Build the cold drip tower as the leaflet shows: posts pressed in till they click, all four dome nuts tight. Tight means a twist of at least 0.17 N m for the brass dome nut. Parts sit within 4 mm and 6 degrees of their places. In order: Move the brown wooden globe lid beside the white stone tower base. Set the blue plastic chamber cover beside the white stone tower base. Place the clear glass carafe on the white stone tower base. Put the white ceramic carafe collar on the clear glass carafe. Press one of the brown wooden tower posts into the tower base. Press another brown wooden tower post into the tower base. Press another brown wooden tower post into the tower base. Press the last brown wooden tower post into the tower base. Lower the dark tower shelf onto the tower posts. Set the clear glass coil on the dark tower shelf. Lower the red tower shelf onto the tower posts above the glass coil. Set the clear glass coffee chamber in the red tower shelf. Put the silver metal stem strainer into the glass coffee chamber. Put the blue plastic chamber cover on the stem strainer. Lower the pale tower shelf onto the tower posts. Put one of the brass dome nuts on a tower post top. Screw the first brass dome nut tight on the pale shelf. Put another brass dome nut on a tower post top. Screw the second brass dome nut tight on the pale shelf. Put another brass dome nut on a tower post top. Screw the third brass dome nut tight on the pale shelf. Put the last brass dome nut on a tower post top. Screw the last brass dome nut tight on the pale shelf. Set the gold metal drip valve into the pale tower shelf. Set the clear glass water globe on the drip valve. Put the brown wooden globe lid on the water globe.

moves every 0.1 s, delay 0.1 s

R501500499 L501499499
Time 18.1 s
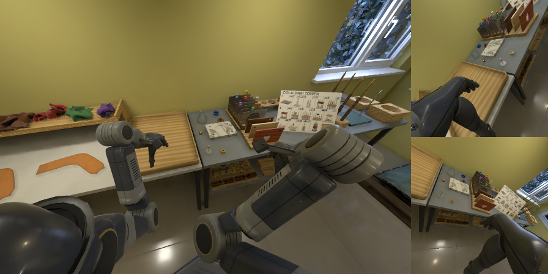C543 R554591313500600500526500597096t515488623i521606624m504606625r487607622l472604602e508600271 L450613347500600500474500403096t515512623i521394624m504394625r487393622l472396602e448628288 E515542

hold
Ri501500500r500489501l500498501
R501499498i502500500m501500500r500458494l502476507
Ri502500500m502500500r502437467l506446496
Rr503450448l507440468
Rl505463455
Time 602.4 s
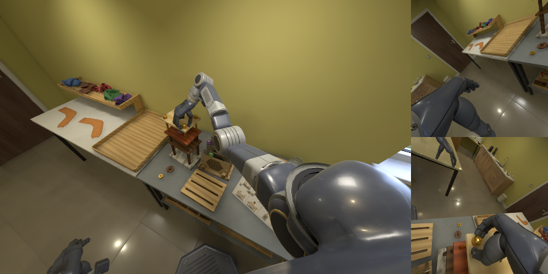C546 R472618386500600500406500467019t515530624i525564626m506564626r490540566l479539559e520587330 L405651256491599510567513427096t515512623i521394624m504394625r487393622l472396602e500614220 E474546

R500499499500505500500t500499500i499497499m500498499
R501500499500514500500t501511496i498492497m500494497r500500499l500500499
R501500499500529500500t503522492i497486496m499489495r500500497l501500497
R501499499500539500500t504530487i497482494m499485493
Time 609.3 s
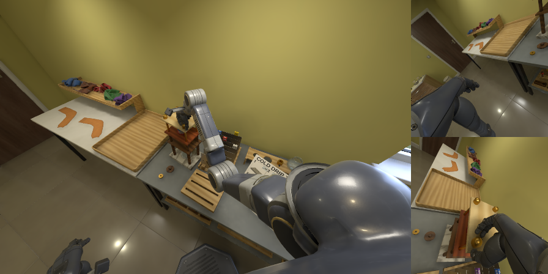C546 R472618386500600500446500584035t515521624i524571625m506572625r490540562l478540555e516613310 L405651257491599510567513427096t515512623i521394624m504394625r487393622l472396602e500614221 E474546

Rt500501500r500500502l501499504
R501499499r500500502
R503491499r500500502
R506477499r500500502l500500501
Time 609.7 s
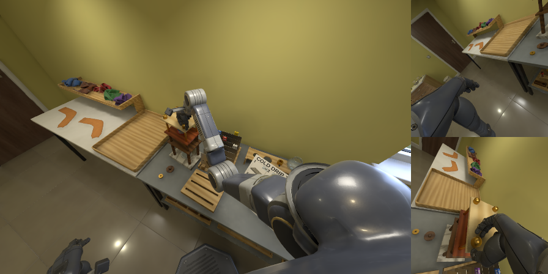C546 R473617386500600500446500584034t515522624i524571625m506571626r490540564l479539559e516612311 L405651257491599510567513427096t515512623i521394624m504394625r487393622l472396602e500614221 E474546

R519476498500501500500r500500502
R540487496500502499500
R554502495501503498500
R559513495501504498500
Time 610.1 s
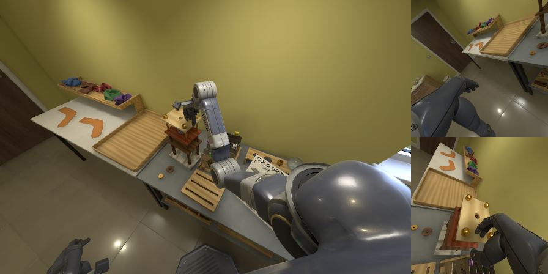C546 R488611385501600501448500586034t515522624i524571625m506571626r490540566l479539560e521613312 L406651257492599510567513427096t515512623i521394624m504394625r487393622l472396602e501614221 E474546

R560520495500504497500
R558522496500503497500
R557524496501503498500
R557524495501504498500
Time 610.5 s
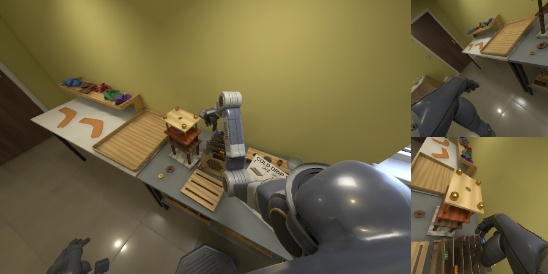C546 R514621384505600502453500588034t515522624i524571625m506571626r490540566l479539560e531621305 L405651257491599510567513427096t515512623i521394624m504394625r487393622l472396602e500614221 E474546

R556524495501504497500
R557525495501504497500
R557525495501503498500
R556524495501503498500
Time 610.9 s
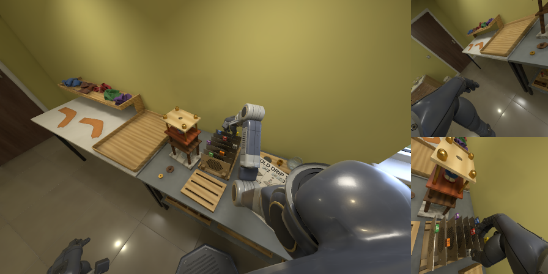C546 R540632382508600503458501591034t515522624i524571625m506571626r490540566l479539560e539627298 L405651257491599510567513427096t515512623i521394624m504394625r487393622l472396602e500614221 E474546

R556524495501504497500
R557525495501504497500
R556524496501504498500
R556524495501504498500
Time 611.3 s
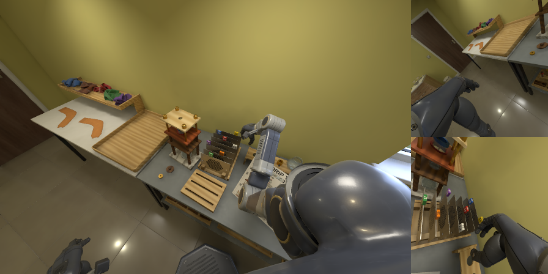C546 R565644381511599504464501593034t515522624i524571625m506571626r490540566l479539560e545628295 L405651257491599510567513427096t515512623i521394624m504394625r487393622l472396602e500614221 E474546

R556524495501504497500
R557524495501504497500
R557524495501504498500
R556524495501503498500
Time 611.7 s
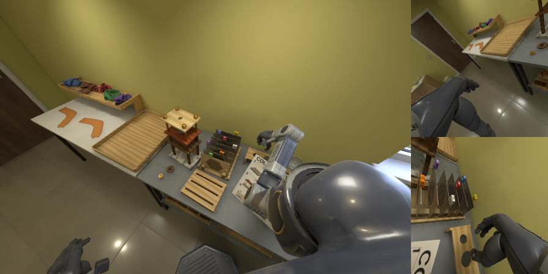C546 R591655379515599504469501595034t515522624i524571625m506571626r490540566l479539560e551627296 L405651257491599510567513427096t515512623i521394624m504394625r487393622l472396602e500614221 E474546

R556523495502503497500
R555523495502504497500
R549524496501504497500
R540524497
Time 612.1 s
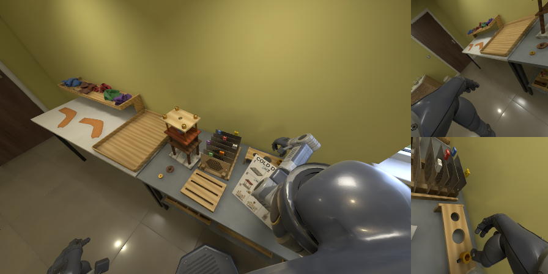C546 R615666378518598504474500597034t515522624i524571625m506571626r490540566l479539560e560623300 L405651257491599510567513427096t515512623i521394624m504394625r487393622l472396602e499615221 E474546

R527523497501501499500
R512522498501501499500
R502516499
R499506499
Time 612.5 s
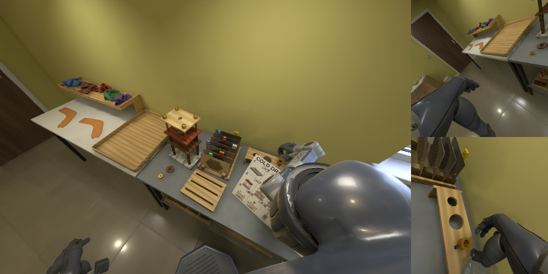C546 R623676378519598505476500597034t515522624i524571625m506571626r490540566l479539560e564621301 L405651257491599510567513427096t515512623i521394624m504394625r487393622l472396602e499615221 E474546

hold
R499499498
hold
R500502500t500494501i499507500m500506500
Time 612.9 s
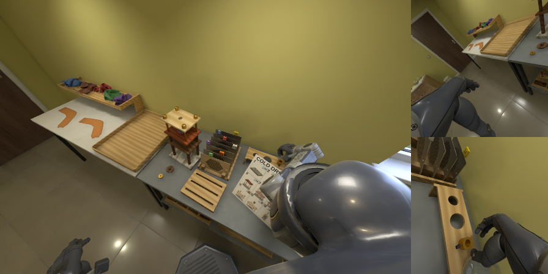C546 R623677377519598505476500597034t515522624i524571625m506571626r490540566l479539560e564621301 L405651257491599510567513427096t515512623i521394624m504394625r487393622l472396602e499615221 E474546

R501507501
R501514501t500495500
R500520500i500501500
R500520499
